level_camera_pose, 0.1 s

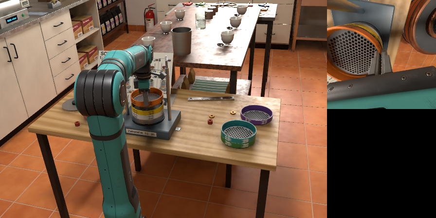R -118 707 1308, 0 100 0, 2 0 -100, 4. Base. Camera 876, -3 49 87, 100 6 0
R471677577500600500502500400004 B500500500

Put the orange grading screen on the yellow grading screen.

R470678577500600500503500400000
